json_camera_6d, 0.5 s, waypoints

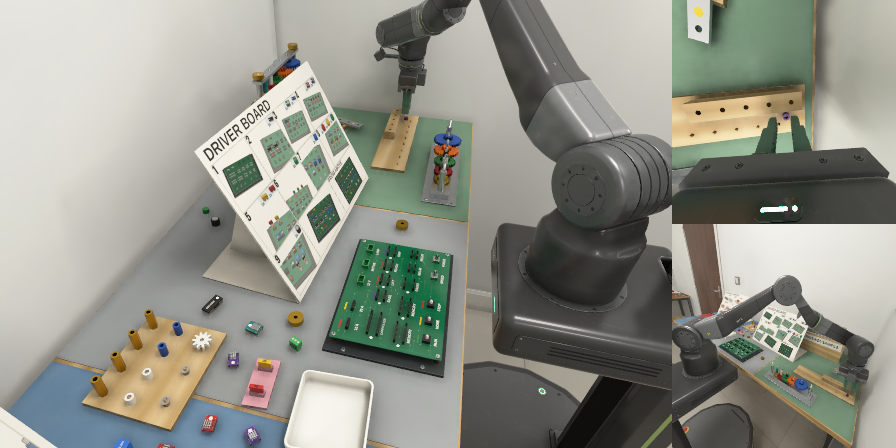R 204 -338 1276, 2 71 70, 25 -68 69, 19. Camera 1372, 1 -79 -62
{"arm": {"position": [0.204, -0.338, 1.276], "rotation": [-0.969, -0.158, 0.192, 0.248, -0.682, 0.688], "gripper": 0.019}}

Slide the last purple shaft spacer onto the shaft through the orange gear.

{"arm": {"position": [0.206, -0.321, 1.298], "rotation": [-0.968, -0.159, 0.192, 0.248, -0.699, 0.671], "gripper": 0.019}}
